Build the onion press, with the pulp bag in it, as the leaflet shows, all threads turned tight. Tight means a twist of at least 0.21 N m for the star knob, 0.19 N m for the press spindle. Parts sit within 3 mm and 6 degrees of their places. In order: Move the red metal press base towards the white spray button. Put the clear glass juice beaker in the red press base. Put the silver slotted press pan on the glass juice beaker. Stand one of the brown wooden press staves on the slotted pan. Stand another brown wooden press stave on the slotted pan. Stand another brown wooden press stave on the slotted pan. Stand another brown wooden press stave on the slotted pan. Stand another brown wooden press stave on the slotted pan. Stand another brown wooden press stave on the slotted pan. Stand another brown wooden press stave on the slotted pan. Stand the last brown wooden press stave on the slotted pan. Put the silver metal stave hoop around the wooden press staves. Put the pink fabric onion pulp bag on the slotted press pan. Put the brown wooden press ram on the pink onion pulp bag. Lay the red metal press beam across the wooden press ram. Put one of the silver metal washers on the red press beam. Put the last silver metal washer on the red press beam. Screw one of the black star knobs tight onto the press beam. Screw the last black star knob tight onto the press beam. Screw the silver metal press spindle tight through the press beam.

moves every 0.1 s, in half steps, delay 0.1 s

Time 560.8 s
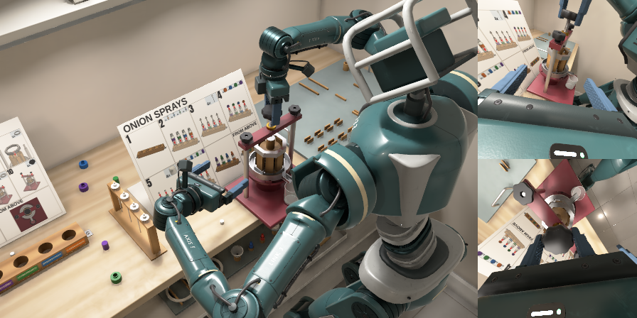C542 R515696512498600502524503403053e575657554 L485712476558520579581500441108e493700368

hold
R500500500500502500495
hold
hold
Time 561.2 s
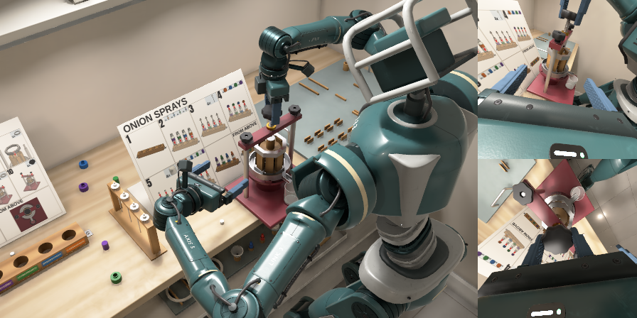C542 R515696512498600502523503403050e575657554 L485712476558520579581500441108e493700368

hold
hold
R499500502500514500500
R499502502499534502500
R500502500499566502500
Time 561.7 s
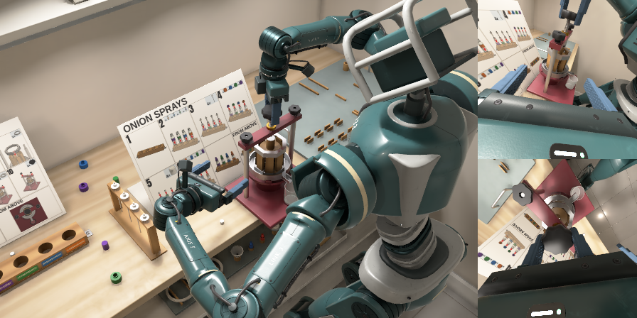C542 R515696512498600502516503401049e575657554 L485712476558520579581500441108e493700368

R500502500499592502500e508478496
R499502502499604502500
R499502502499606502500
R500502503499606502500
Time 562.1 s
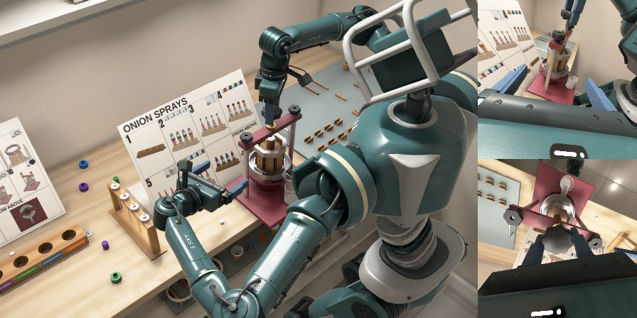C542 R515696511498600502453501412049e577653553 L485712476558520579581500441108e493700368

R500502503499606502500
R500500503499608502500
R500500503499602502500
R500500503499580502500e508478494
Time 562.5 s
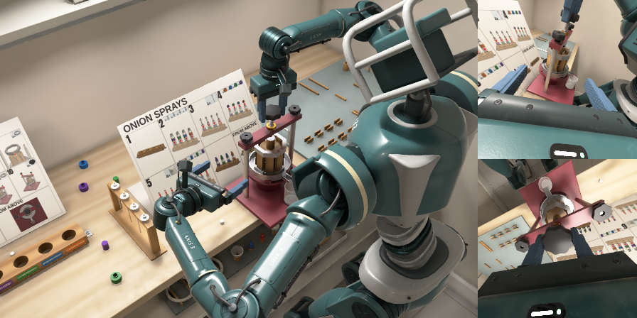C542 R515696511498600502405499470049e578649552 L485712476558520579581500441108e492700368

R502500504500552500500
R502500504500526500500
hold
hold
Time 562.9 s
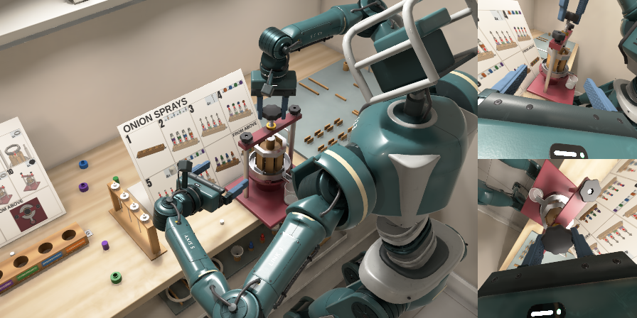C542 R514696511498600502400498503049e579647552 L485712476558520579581500441108e492700368

R502500504500514500500
R502502504500534500500
R502502504499566502500
R502502504499590502500
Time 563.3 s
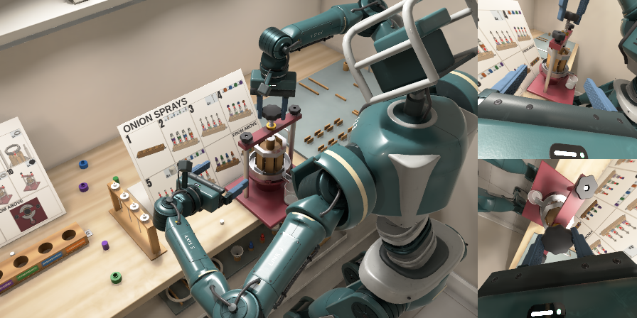C542 R514696511498600502402498520049e579645551 L485712476558520579581500441108e492700368

R502502504499602502500
R503502503499606502500e510470485
R503500503499608502500
R503500503499606502500
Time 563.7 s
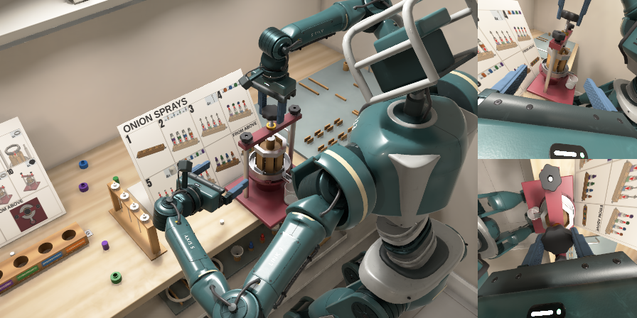C542 R514696511498600502442497581049e581640548 L485712476558520579581500441108e492700368

R503500503497606500500
R503500503497604500500
R503500503499580502500
R503500503499550502500
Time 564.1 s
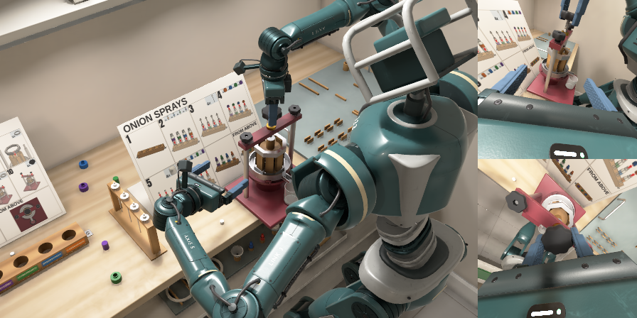C542 R514697512498600502512498599049e582635545 L485712476558520579581500441108e493700368

R503500503500524500500
R504500501500508500500
hold
hold
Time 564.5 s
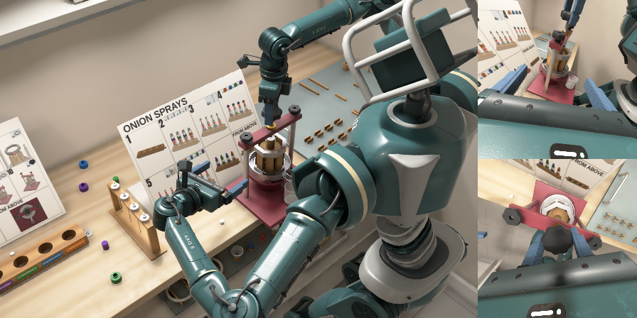C542 R514697512498600502529499596049e582634544 L485712476558520579581500441108e492700368

R504500501500514500500e502490494
R504502501500534500500
R503502500497566500500
R503502500497590500500
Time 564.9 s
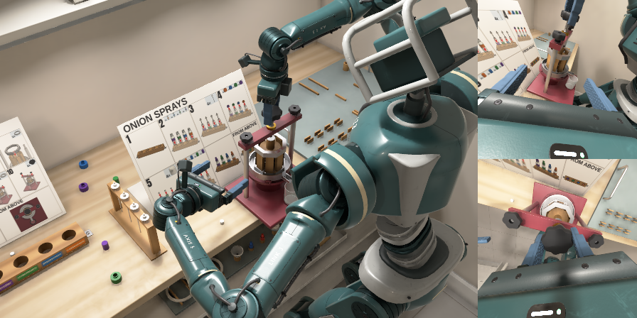C542 R514697512498600502545499589049e583632543 L485712476558520579581500441108e493700368

R503502500497602503500
R503502500497606503500e509470466
R503502500497608503500
R503502500497606503500
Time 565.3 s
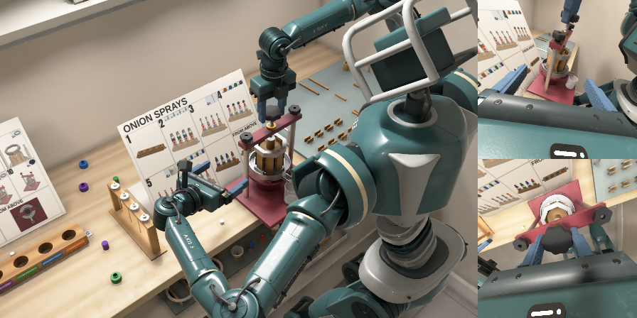C542 R514697512497600502593502536049e585626536 L485712476558520579581500441108e492700368

R503500500497606503500
R503500500499602502500
R501500498499580502500
R500500500499552502500
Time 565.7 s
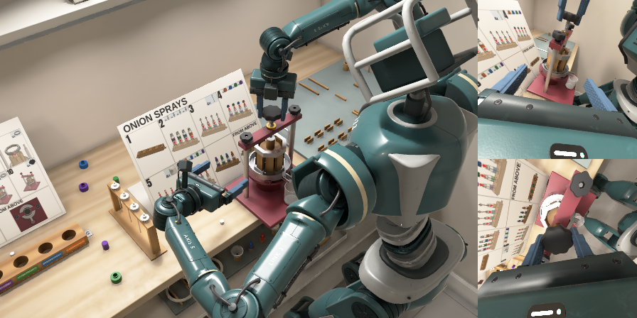C542 R515697512497600502593504463049e586622529 L485712476558520579581500441108e492700368

R500500500500524500500
R500500500500508500500
hold
hold
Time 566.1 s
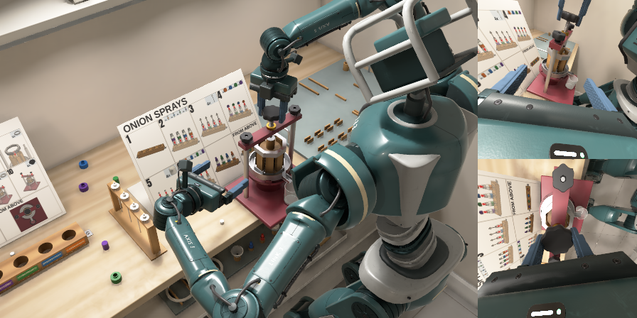C542 R515697512497600503585504448049e586621528 L485712476558520579581500441108e493700368

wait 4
R498500499500500500515
R498500499500500500513
hold
hold
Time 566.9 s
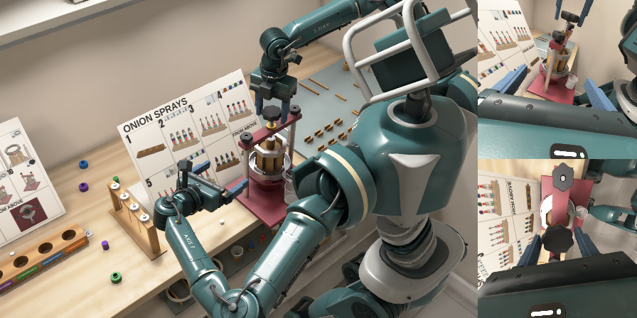C542 R515697512497600503585504448062e586621528 L485712476558520579581500441108e493700368

R500500500500492500500
R500498500501476498500
R500498500501450498500
R500498500501418498500
